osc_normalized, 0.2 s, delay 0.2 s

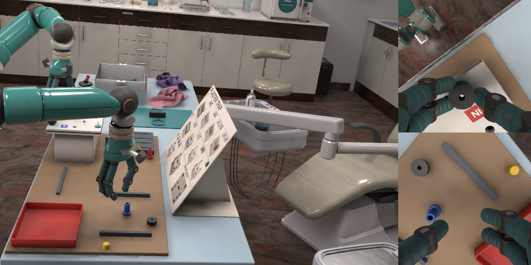R 553 -337 118, -1 0 -100, -67 -74 1, 34, tips 0 -26 146, 12 25 147, -12 25 147. L 333 223 155, -2 -2 -100, 63 77 -3, 17, tips 0 17 145, 12 -17 146, -12 -17 146. Base. Camera 571 -1431 720, 14 92 -37, 99 -11 10

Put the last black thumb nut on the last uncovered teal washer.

[0.194, 0.020, -0.131, 0.000, 0.001, 0.495, 0.45, 0.000, 0.000, 0.000, 0.000, 0.000, 0.000, 0.000, 0.000, 0.000, 0.000, 0.000, 0.000, 0.000, 0.000, 0.000, 0.97, 0.000, 0.000, 0.000, 0.000, 0.000, 0.000, 0.000, 0.000, 0.000, 0.000, 0.000, 0.000]
